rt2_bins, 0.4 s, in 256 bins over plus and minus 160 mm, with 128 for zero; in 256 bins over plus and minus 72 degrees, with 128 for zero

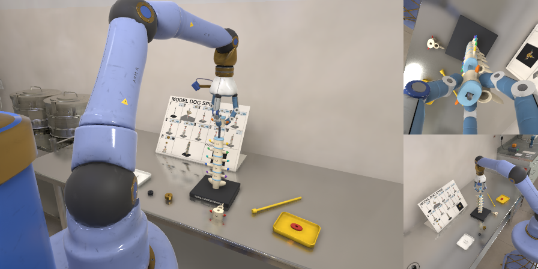R 527 -185 281, 0 0 -100, 93 -38 0, 23, tips 0 -20 147, 18 10 146, -15 8 147. Base. Camera -270 -190 525, 93 8 -35, 10 -99 4

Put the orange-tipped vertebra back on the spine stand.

0 128 128 120 128 128 128 241 128 128 128 128 128 128 128 128 128 128 128 128
